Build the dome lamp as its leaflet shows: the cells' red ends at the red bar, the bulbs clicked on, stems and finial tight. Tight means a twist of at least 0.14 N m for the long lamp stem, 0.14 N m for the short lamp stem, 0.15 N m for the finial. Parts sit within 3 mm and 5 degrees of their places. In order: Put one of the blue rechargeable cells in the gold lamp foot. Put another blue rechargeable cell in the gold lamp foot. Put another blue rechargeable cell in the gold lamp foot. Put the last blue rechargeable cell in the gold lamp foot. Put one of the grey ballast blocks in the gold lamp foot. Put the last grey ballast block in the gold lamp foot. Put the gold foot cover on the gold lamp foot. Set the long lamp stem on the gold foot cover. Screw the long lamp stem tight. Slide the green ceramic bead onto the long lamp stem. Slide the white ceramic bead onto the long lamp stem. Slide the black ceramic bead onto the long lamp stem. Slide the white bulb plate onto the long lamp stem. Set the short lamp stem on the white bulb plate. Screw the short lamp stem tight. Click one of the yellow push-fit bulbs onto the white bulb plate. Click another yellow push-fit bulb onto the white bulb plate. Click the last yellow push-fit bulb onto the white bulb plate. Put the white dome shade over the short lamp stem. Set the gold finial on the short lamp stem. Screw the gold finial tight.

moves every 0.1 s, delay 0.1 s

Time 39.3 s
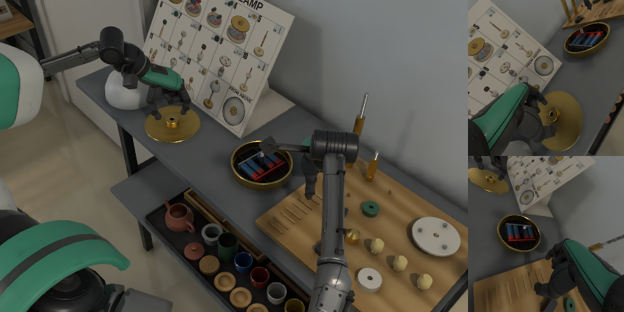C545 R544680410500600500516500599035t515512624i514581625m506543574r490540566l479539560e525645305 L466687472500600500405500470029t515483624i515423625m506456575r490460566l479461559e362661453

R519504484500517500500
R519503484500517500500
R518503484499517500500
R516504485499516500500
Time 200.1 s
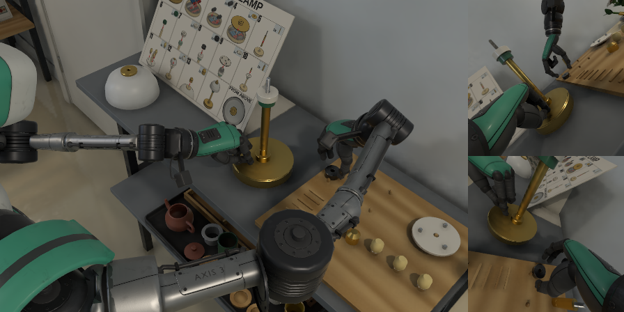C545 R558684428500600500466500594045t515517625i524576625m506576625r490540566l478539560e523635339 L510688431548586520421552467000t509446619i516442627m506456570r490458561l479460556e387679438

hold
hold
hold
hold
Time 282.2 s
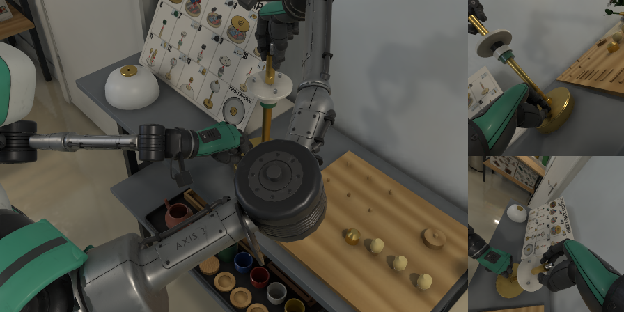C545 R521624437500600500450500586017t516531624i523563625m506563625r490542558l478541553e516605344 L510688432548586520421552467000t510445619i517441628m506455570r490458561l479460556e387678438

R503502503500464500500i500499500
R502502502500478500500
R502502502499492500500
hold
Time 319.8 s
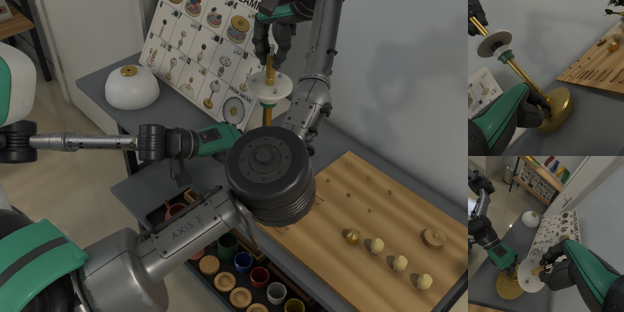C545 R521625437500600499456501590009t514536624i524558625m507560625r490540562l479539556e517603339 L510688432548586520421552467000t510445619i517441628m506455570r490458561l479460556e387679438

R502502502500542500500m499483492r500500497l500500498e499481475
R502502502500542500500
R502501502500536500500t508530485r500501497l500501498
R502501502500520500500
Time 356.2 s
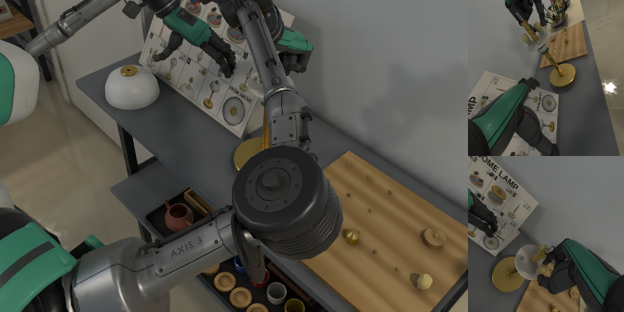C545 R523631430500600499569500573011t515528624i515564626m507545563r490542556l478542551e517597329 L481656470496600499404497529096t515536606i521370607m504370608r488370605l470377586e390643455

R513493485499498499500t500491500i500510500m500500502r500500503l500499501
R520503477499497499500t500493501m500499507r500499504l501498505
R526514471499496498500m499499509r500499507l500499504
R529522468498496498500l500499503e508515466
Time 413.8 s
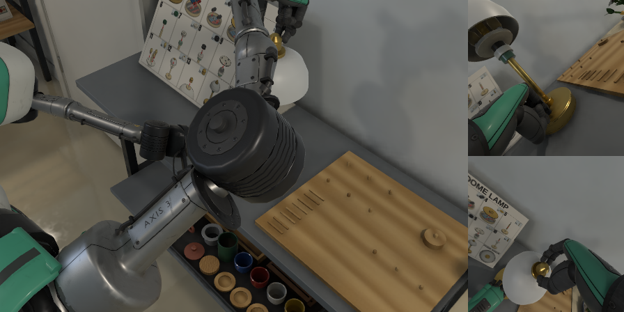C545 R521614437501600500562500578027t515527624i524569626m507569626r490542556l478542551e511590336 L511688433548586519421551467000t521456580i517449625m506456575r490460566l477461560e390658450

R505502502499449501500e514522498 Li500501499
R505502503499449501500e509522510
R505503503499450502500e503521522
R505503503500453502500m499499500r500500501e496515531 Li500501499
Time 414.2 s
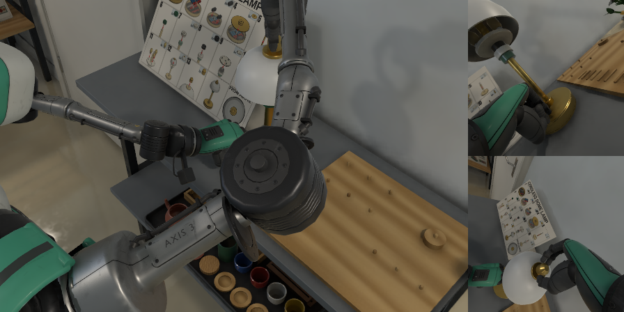C545 R521613437502600500491500600027t515527624i524569626m508569625r490542556l478542551e515599340 L511688433548586520421551467000t521456580i517449625m506456575r490460566l477461560e390658450

R504504503500460501500r500498503l500499501e490510534 Li500501499
R504502503499466500500t500499500r500498506l501498505e481504537
R504502503499471500500r500499504l500498504e474498540
R502502503499483501500i499499499r500500503l501498506
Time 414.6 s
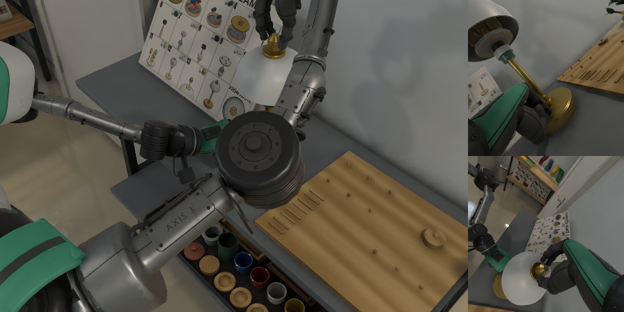C545 R522614437501600501438500578027t515526624i524569626m507568625r490540560l478540554e508601355 L511688433548586520421551467000t521456580i517449625m506456575r490460566l477461560e390658450

R502502502499494500500r500500502
Rl501500504
Rr500500502l500500502 Li500501499
Rr500500502 Li500501499
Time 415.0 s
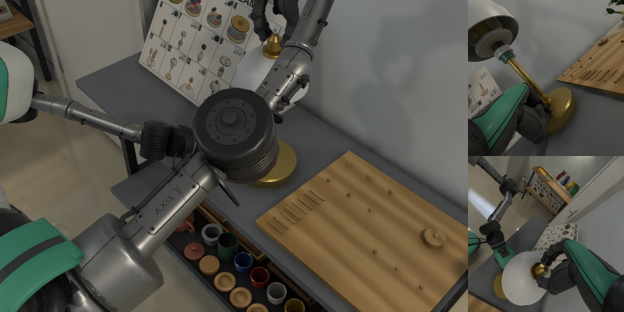C545 R522614437501600501430500571027t515526624i523567625m507568625r490540563l479539559e505601358 L511688433548586520421551467000t521456580i517449625m506456575r490460566l477461560e390658450

Rr500500502 Li500501499
Rt500505500i500497500m500495500r500500502 Li500501499
R503502502500501501500 Li500501499
R503502502500503501500i500497500m500495500 Li500501499
R503502502500504500500t500499500i500496501m499500500 Li500501499
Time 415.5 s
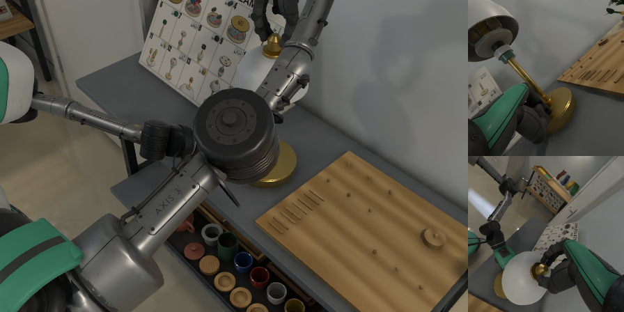C545 R522614437501600501431500572022t515529625i524565625m507565626r490540565l479539559e506601357 L511688433548586519421551467000t521456580i517449625m506456575r490460566l477461560e390658450

R503502502500509500500t500502499i500501500m500498499 Li500501499
R503502502500517500500t501509498i500498499m500495498r500500499l500500499 Li500501499
R503502501500529500500t502515496i499496498m500493497r500500497l501500497 Li500501499
R503502501501543500500t502516496i499494498m499492497e518492456 Li500501499
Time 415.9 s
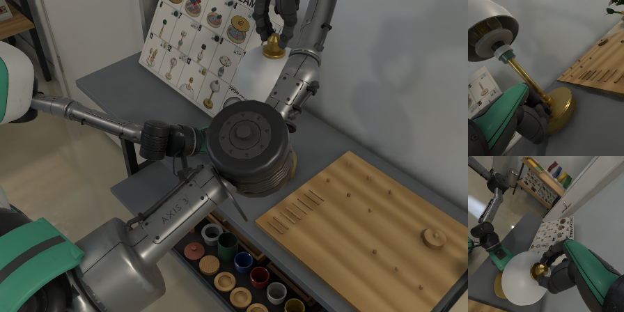C545 R522614437501600500447501585021t515529624i524565625m507565625r490540565l478539559e513601347 L511688433548586519421551467000t521456580i517449625m506456575r490460566l477461560e390658450

R502502501501552501500i499494498r500500497l501501497 Li500501499
R501502501501554501500r500500497l501501497 Li500501499
R501502503501555500500i499493498m500492497
R501502503501555500500r500500497l500500498e484473498
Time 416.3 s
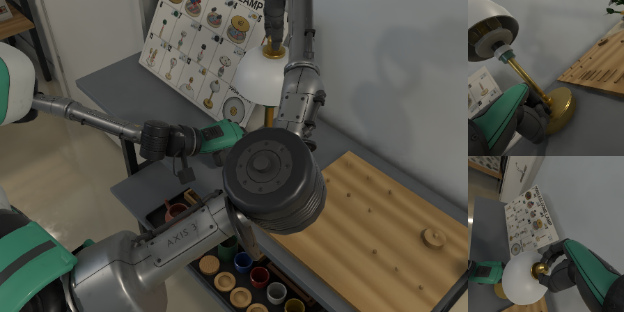C545 R522614437500600500520500598019t514531624i524565625m506565625r491540561l479540555e514594335 L511688433548586520421551467000t521456580i517449625m506456575r490460566l477461560e390658450

R502502503501555499500r499500497l500500498 Li500501499
R502502503500555499500
R502501503500556500500e468481534
R502501503500556500500r500501498l500501499
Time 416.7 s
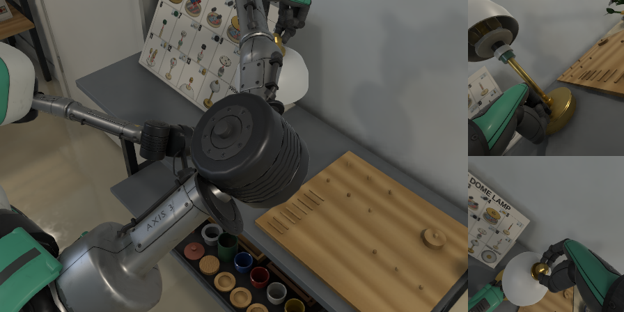C545 R521614437500600501586500551019t514531624i524565625m506565625r490540558l479540553e503584343 L511688433548586520421551467000t521456580i517449625m506456575r490460566l477461560e390658450

R502501503500547499500
R502501503499531499500
R502501502499520500500r500502499l500501499
R502501502499516500500
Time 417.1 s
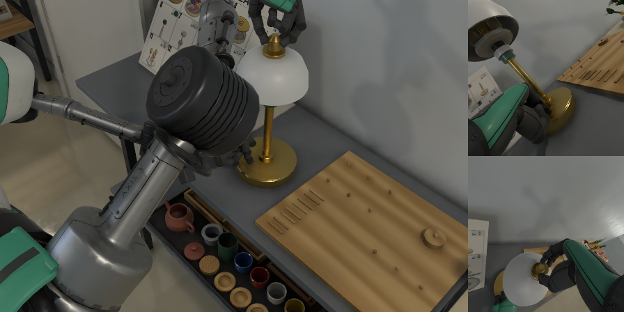C545 R521614438500600501600500494019t515531624i524565625m506564625r490541557l479541552e494584356 L511688433548586519421551467000t521456580i517449625m506456575r490460566l477461560e390658450

R502501502499515500500e485503517
R502501502500515500500
R502501502500515500500 Li500502499
R502501502500512500500
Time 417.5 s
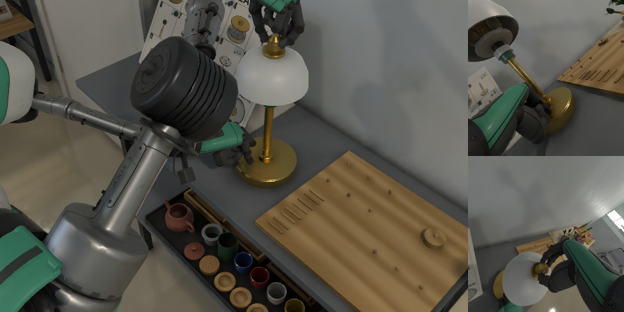C545 R521614438500600501597500474019t515531624i524565625m506565625r490542556l478542551e489586362 L511688433548586519421551467000t521456580i517449625m506456575r490460566l477461560e390658450

R502501503500506500500
R502501502499502500500
hold
hold
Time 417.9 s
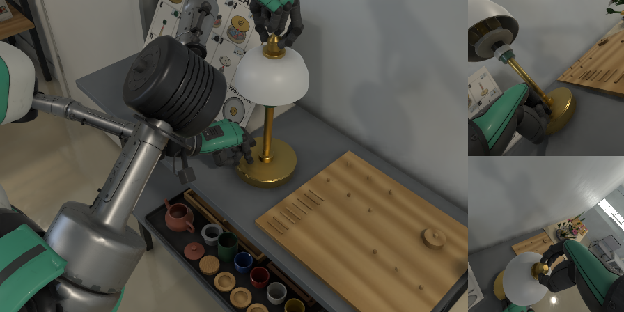C545 R521614438501600501593500463019t515531624i524565625m506565625r490542556l478542551e486588366 L511688433548586520421551467000t521456580i517449625m506456575r490460566l477461560e390658450

R502501502500497500500t501507498i499496499m500495499
R502501502500492500500t500501500i500499500m500499500
R503501502500476500500t500499500i500501500m500501500
R504502501499459501500t500498500i500501500m500501499e529484457
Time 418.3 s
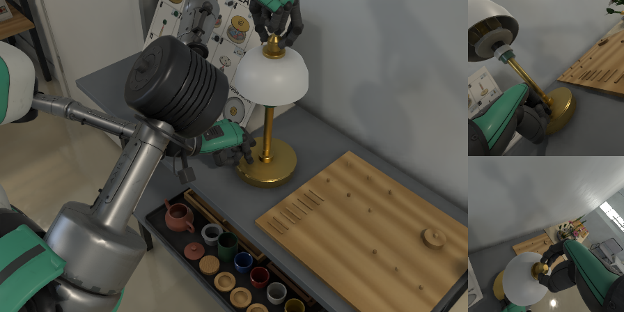C545 R521614438501600500596499473020t515531624i524566625m506565626r490542556l478542551e491585360 L511688433548586519421551467000t521456580i517449625m506456575r490460566l477461560e390658450

R503502500499451501500t500498500i500502500m500502500e533490452
R503502501499449501500i500502500m500502500
R503502502499449501500e531508461 Li500502499
R504503502499450501500
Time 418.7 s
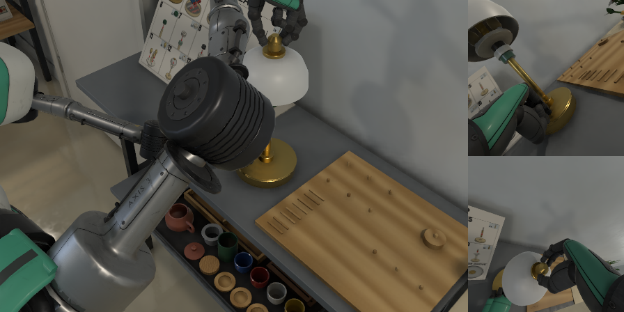C545 R521614437501600500590499544025t515529624i524568625m506568626r490542556l478542551e504584342 L511688433548586520421551467000t521456580i517449625m506456575r490460566l477461560e390658450

R504503501500450501500i500499500
R504503501500449501500i500498500e523523483 Li500502499
R505502502499449501500e516523494 Li500502499
R505502503499450501500e511523507 Li500502499
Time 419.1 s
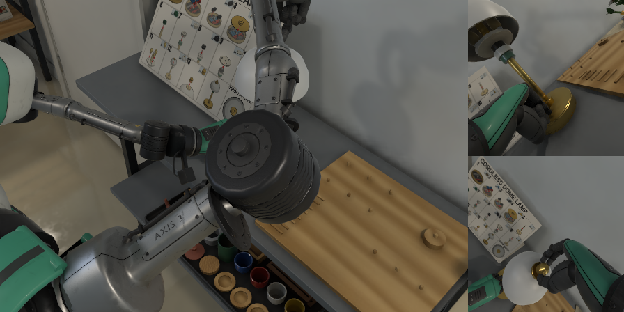C545 R521614437501600500543499590025t515528624i524568625m506569626r490542556l478542551e512591335 L511688433548586520421551467000t521456580i517449625m506456575r490460566l477461560e390658450

R505503503499450502500e505521518 Li500502499
R505503503499451502500t500498500r500499502l500499501
R504503503500457501500i500501500r500497503l501497503 Li500502499
R503503503500464501500t500498500r500498506l501498505 Li500502499
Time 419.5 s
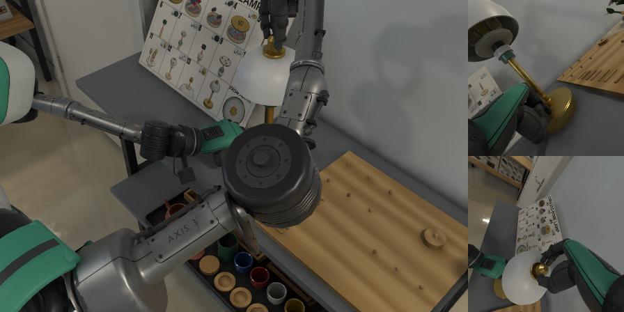C545 R522614437501600500462500593025t515528624i524567625m506568626r490542557l478541551e513601346 L511688433548586520421551467000t521456580i517449625m506456575r490460566l477461560e390658450

R503502502499468500500r500499504 Li500502499
R503503502499479500500r500500503l500500503 Li500502499
Rr500500502 Li500502499
R503502502499499500500r500500502l500500502
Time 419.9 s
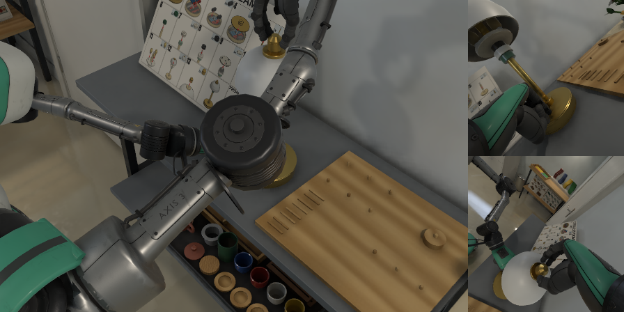C545 R522614437501600501431500572027t515526624i524568625m506568626r490540562l479539556e507601357 L511688433548586519421551467000t521456580i517449625m506456575r490460566l477461560e390658450

Rr500500502
Rr500500502l500500502 Li500502499
Rr500500502 Li500502499
Rl500500502 Li500502499
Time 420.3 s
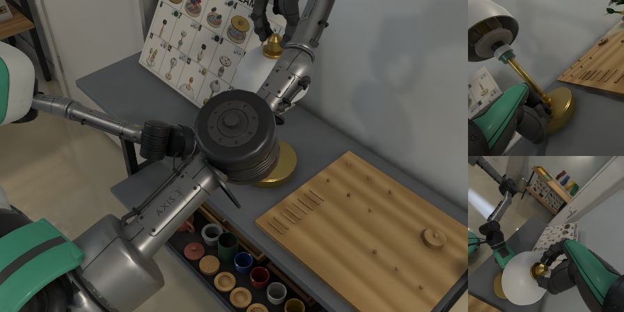C545 R522614437501600501430500571027t515526624i524568625m506568626r490540564l478539558e506601358 L511688433548586520421551467000t521456580i517449625m506456575r490460566l477461560e390658450

R504503502r500500501 Li500502499
R505503503 Li500502499
R505504504 Li500502499
Li500502499
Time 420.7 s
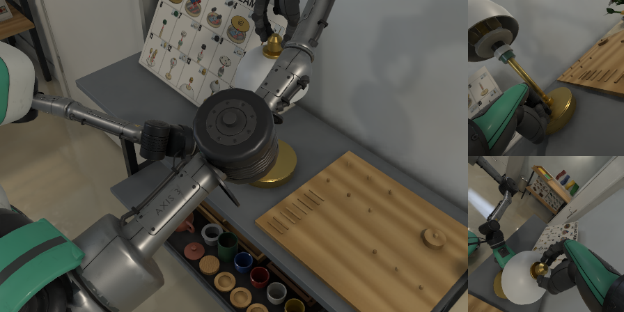C545 R523614438501600501430500571027t515526624i524568625m506568626r490540566l478539560e505601359 L511688433548586520421551467000t521456580i517449625m506456575r490460566l477461560e390658450

Li500502499
Li500502499
Li500502499
Rt500503500i500497500m500496500 Li500502499
Rt500505500i500495500m500494500 Li500502499
R503502502500502501500 Li500502499
R503502502500504501500t500504500i499500500m500494500 Li500502499
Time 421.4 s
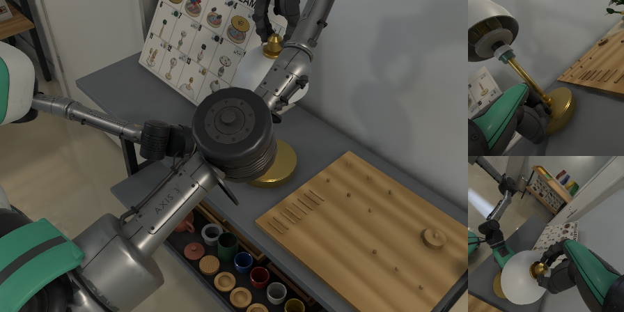C545 R523614438501600501430500572023t515528624i524566625m506565626r490540566l478539560e505601359 L511688433548586520421551467000t521456580i517449625m506456575r490460566l477461560e390658450

R504502502500506500500t500499500m500494500 Li500502499
R503502502500513500500t501504499i499496499m500497499l501500499 Li500502499
R503502502500523500500t501510497i499492498m500496497r500501498l501500497e520499469 Li500502499
R503502501500536500500t501514496i499491498r500500497
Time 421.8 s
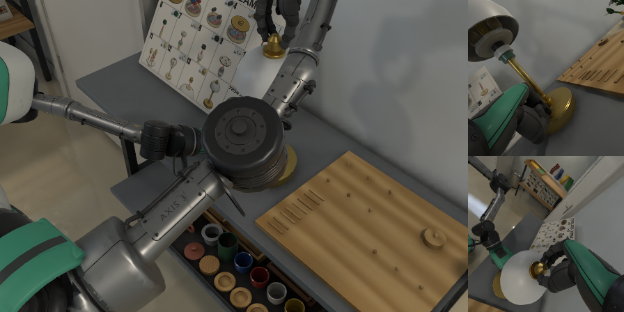C545 R523614438501600500443500582020t515529625i524565626m506561626r490540566l479539559e511601350 L511688433548586519421551467000t521456580i517449625m506456575r490460566l477461560e390658450

R502502501501547500500t502515496i499491498m500496498e515488457 Li500502499
R501502501502553500500t503516496i499490498m500495498r500500497l501500497 Li500502499
R501502502501555501500r500500497
R501502503501555501500i498490497e487474492
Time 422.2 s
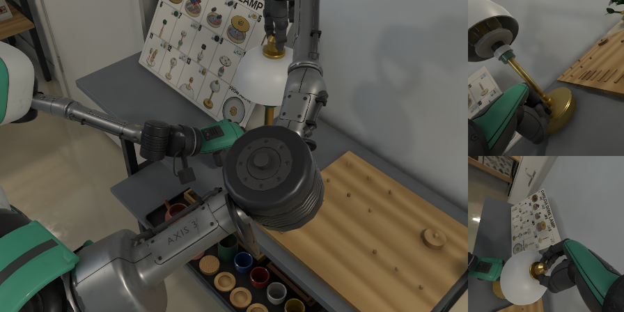C545 R523614437501600500500500600017t513531624i524565626m506561625r490540563l479539557e515597337 L511688433548586520421551467000t521456580i517449625m506456575r490460566l477461560e390658450

R501502504501555500500t505515495r500500497l500500498
R501502504500555499500
R501502505500555499500e469478530
R502501505500555499500i499492498r499501498l500501498e465484539
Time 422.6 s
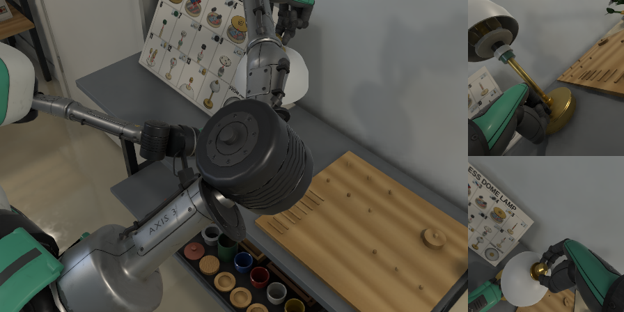C545 R522615437500600501574500568017t512530624i524564626m506561625r491540559l479539554e508587338 L511688433548586520421551467000t521456580i517449625m506456575r490460566l477461560e390658450

R502501505500555499500e463494546
R502501506500551499500t507516496e464505549
R502500506500547500500r500501499l500501499e464516551 L501520503
R502500505500535500500t508517496e470518541
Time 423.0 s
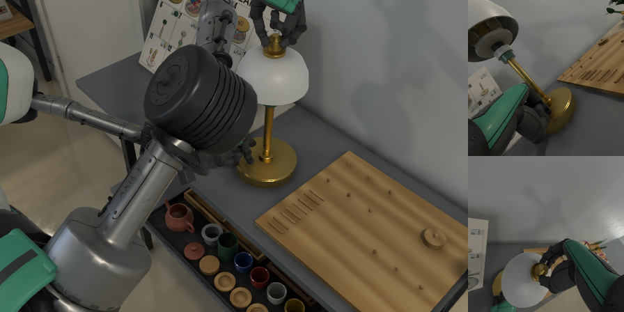C545 R522615438501600501599500485018t511529624i524563626m506561625r490541557l479540552e490586361 L511688433548586520421551467000t521456580i517449625m506456575r490460566l477461560e390658450

R502501505500516500500 Li501503498
R502501505500504500500t509517495r500501499l500501499
Li501504498
hold
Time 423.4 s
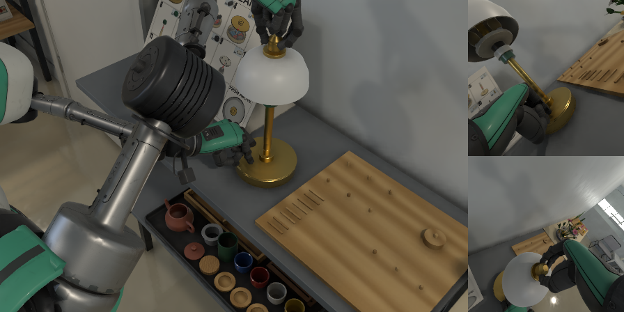C545 R522615438501600501593500463018t512530624i524563626m506561625r490542557l478541551e486588366 L511688433548586520421552467000t521456580i517448626m506456575r490460566l477461560e390658450

R503502504
hold
hold
R503502504
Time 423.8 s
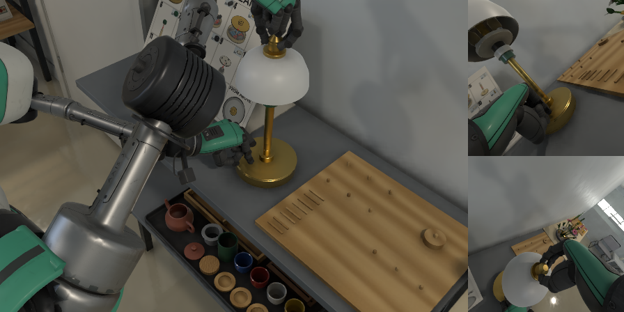C545 R522615438501600501593499463018t514530624i524564626m506561625r490542556l478542551e486588366 L511688433548586520421552467000t521456580i517448626m506456575r490460566l477461560e390658450

Rt505510497i499495498m500496498r500501500 Li501505498
R503501505500497501500t501502500i500499500m500499500r500501500
R504500506499488501500t500499500i500501500m500501500r500499500
R504501505499471501500t500499500i500502500m500502500r500499500
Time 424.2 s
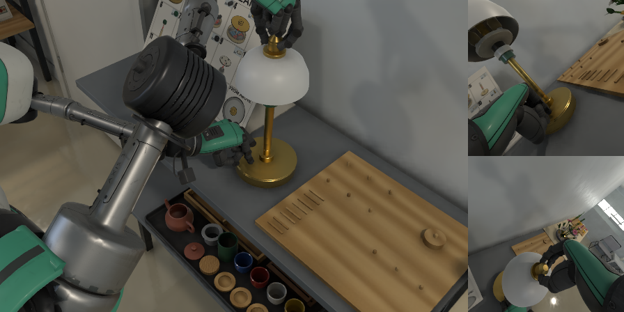C545 R522615438501600501593499464018t514529624i524564626m506561625r490543556l478542551e487588365 L511688433548586520421552467000t521456580i517449626m506456575r490460566l477461560e390658450

R503502503499457501500t500499500i500503500m500502500
R503502501499450501500t501499500i500503500m500502500e533490452
R503502501499449501500t500497499i500504500m500503499 Li500505498
R502501501499449501500
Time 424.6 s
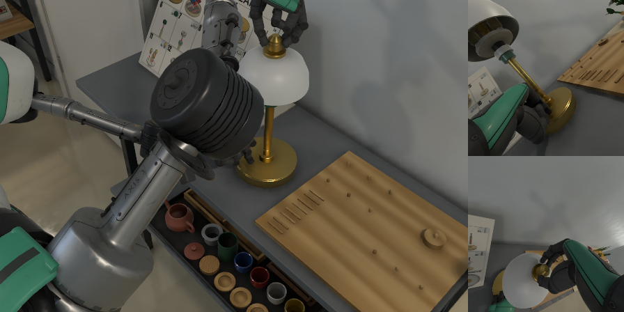C545 R522615438501600500595499530025t514526625i524567626m506565626r490542556l478542551e502583345 L511688433548586520421552467000t521456580i517449625m506456575r490460566l477461560e390658450

R503502501499449501500m500502500e528516468
R504502502499449501500t501500500i499500500r500499504l500499501
R504502502500449501500t501501501l501498505
R504502502500449501500i500499500r500499507l500498504e517524497
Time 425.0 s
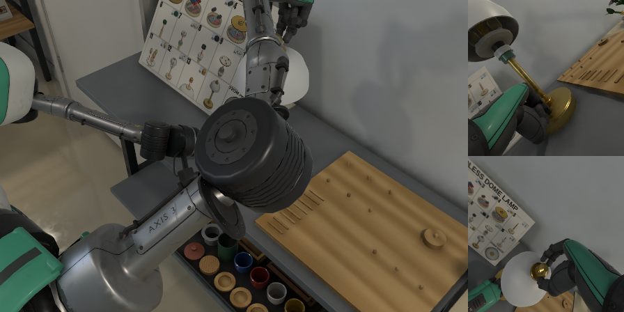C545 R522615438501600500549500587029t514524624i524569626m506567626r490541558l478541551e513592335 L511688433548586520421552467000t521456580i517449625m506456575r490460566l477461560e390658450

R504502502499449501500i500499500l501498506e509520508
R504501503499449501500r500500504l500499504
R503502504500451501500l500500504
R503503504500460501500r500500502l500500502 Li501505498
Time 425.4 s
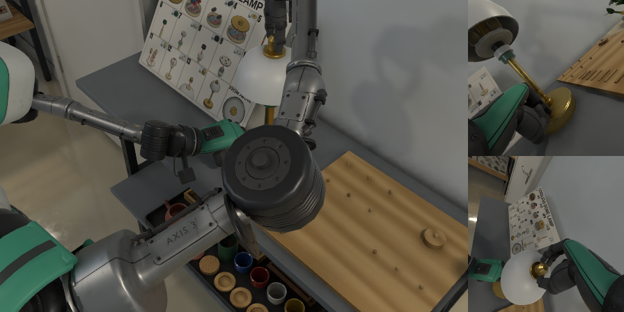C545 R523614437502600500484500599028t514525625i524568626m506567626r490540564l479539557e515598339 L511688433548586520421552467000t521456580i517449625m506456575r490460566l477461560e390658450

R503502503499468501500
R503502502499472501500
R502502502499480500500
R502503502499491500500
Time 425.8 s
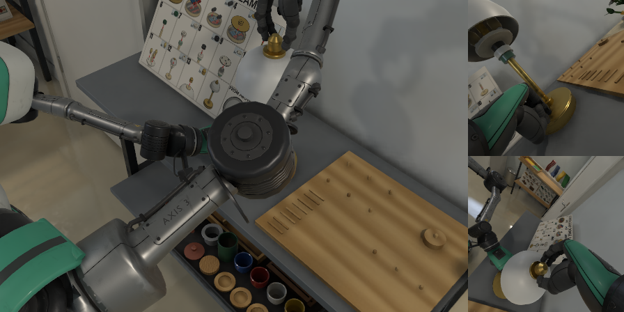C545 R523614438500600501433499575028t514525625i524568626m506567626r490540565l478539559e506601358 L511688433548586520421552467000t521456580i517449625m506456575r490460566l477461560e390658450

R502502502 L500520502
hold
hold
R502502502t501505500i500496500m501496500
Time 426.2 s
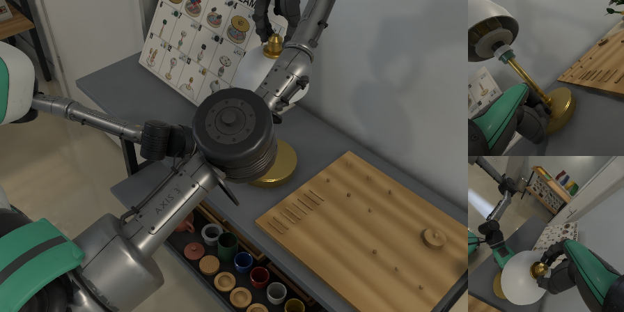C545 R523614438501600501430500572028t514525625i524568626m506567626r490540565l478539559e505601359 L511688433548586520421552467000t521456580i517449625m506456575r490460566l477461560e390658450

R502502501500501500500t501507500i500494500m501494500
R502502501500503500500i500494500
R502502501500506500500t500501500i500498500 Li501505498
R502502501500513501500t501507498i499496499m499497498e515500478 Li501505498
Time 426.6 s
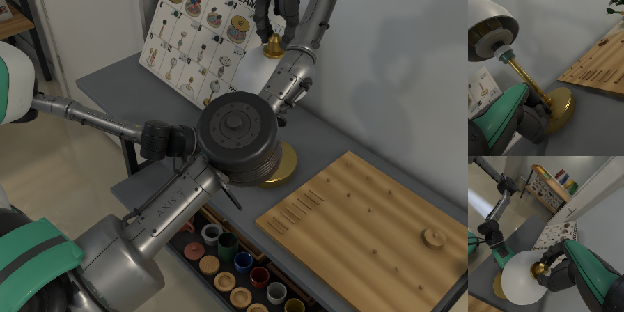C545 R522614438501600501433500574021t515529625i524564626m507564626r490540565l478539559e508601355 L511688433548586520421552467000t521456580i517449625m506456575r490460566l477461560e390658450

R502502501500522501500t502514496i499494498m499494497r500500497l501501498
R503502501500536500500t503519494i499492497m499492496
R503502501500549500500t502517495l501500497e514489458
R502501501501554500500t502517495i499492498m500491497r500500497l500500498
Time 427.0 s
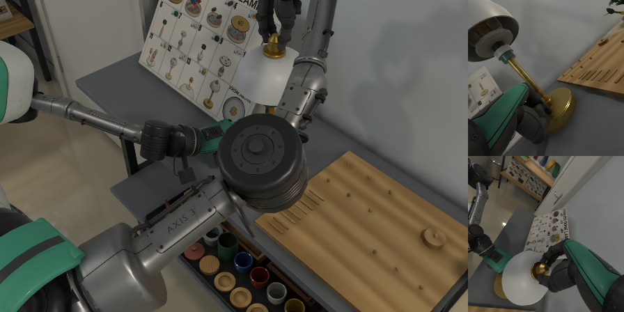C545 R522615437501600500460501592018t515530625i524563626m506564625r491540563l479540558e514601345 L511688433548586520421552467000t521456580i517449625m506456575r490460566l477461560e390658450

R501501501502555500500t502516495l500500498e495475475
R501501502502556500500r499500497l500500498
R502501502501556500500
R502501502500555500500i498491497m499490496r500501497l500501498e475475518
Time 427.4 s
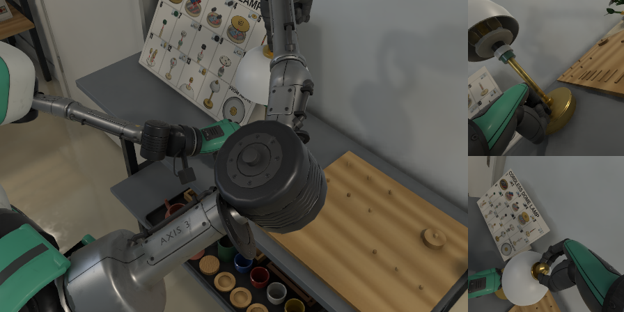C545 R522615437500600500540500592018t514531624i524563626m506564626r490540560l479540555e513591334 L511688433548586520421552467000t521456580i517449625m506456575r490460566l477461560e390658450

R502501502500556499500
R502501502500556499500
R502500502501553499500r500501498l500501498e466493542
R502500502500539499500
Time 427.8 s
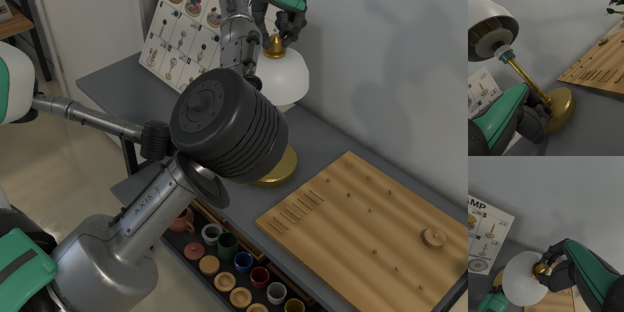C545 R521615437500600501597500523017t515531624i524563626m506563625r490541558l479541553e497583350 L511688433548586520421552467000t521456580i517449625m506456575r490460566l477461560e390658450

R502500502500524499500
R502500502500518500500r499501499
R502500502500516500500
R502500502500516500500
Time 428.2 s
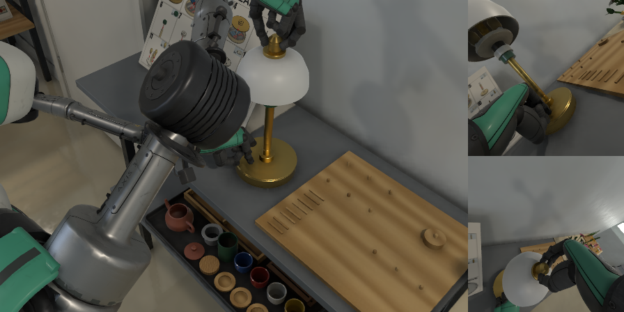C545 R521615438500600501599500484017t515531624i524563626m505563625r490542556l478542551e491585359 L511688433548586520421552467000t521456580i517449625m506456575r490460566l477461560e390658450

R502500502500516500500
R502500502499514500500
hold
R502500501500502500500
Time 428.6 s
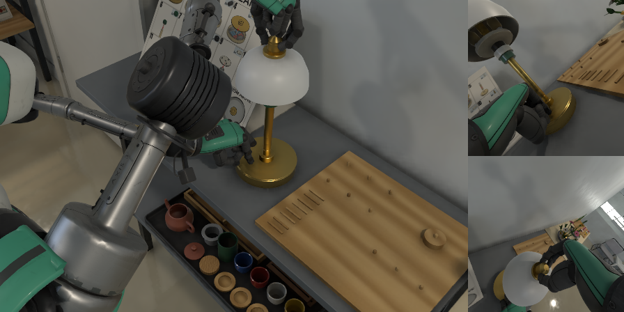C545 R521615438500600501594500465017t515531624i524563626m505563625r490542556l478542551e487588365 L511688433548586520421552467000t521456580i517449625m506456575r490460566l477461560e390658450

hold
hold
R502500502500497500500t502511497i499494498m500494498
R502500502500492500500t500502500i500499500m500499500
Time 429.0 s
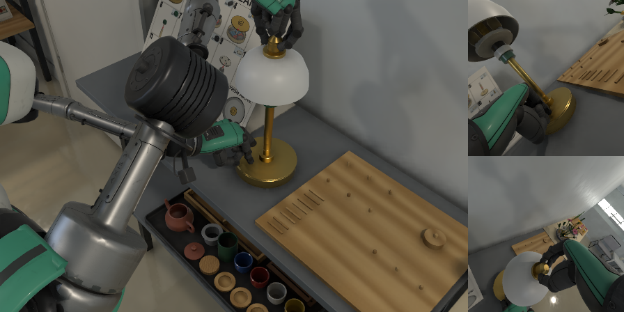C545 R521615438500600501593500463017t515531624i524563626m505563625r490542556l478542551e487588365 L511688433548586520421552467000t521456580i517449625m506456575r490460566l477461560e390658450

R503500501499476500500t500499500i500501500m500501500e516485473
R503501501499459500500t499499500i500501500m500501500
R503502500499451501500t500498500i500502500m500502500
R503503501499449501500i500502500m500503500e532499455
